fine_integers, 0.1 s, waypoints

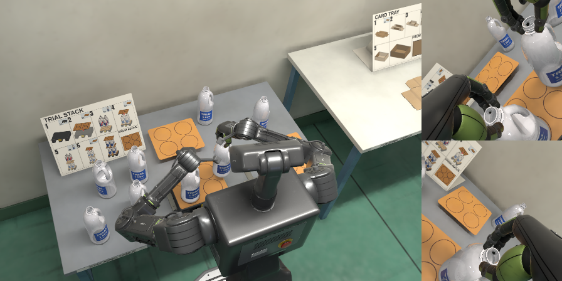R 495 -114 327, 3 0 -100, 99 16 3, 18, tips 17 31 124, 24 63 125, 6 65 124, -10 43 56, -22 42 51. L 447 51 301, 2 1 -100, -96 29 -2, 19, tips 15 -30 124, 24 -64 125, 6 -65 125, -10 -43 56, -22 -42 51. Base. Camera -432 381 1684, 56 -26 -79, -38 -92 4
49467,-11417,32679,20260,23726,327,1751,1685,3127,12396,2401,6262,12483,603,6494,12416,-1021,4262,5590,-2195,4206,5056,44659,5106,30108,-18537,25028,-30,1922,1506,-3040,12357,2408,-6411,12508,564,-6511,12504,-985,-4316,5592,-2184,-4192,5064,0,0,0

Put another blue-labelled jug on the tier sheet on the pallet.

49521,-11394,32639,20424,23594,313,260,1638,4618,11966,2303,5811,12357,603,5594,12116,-1058,4212,5573,-2090,4030,5213,44659,5106,29908,-18465,25163,15,425,1429,-4041,12058,2325,-5879,12374,646,-6007,12304,-996,-4339,5587,-2114,-4113,5129,6,-7,0
